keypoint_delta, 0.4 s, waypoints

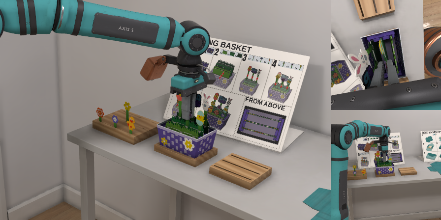R 83 612 1452, 0 100 0, -64 0 -77, 10. Camera 735, 1 38 92, 100 -3 0

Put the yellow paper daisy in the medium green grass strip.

R491469505503500503498501496
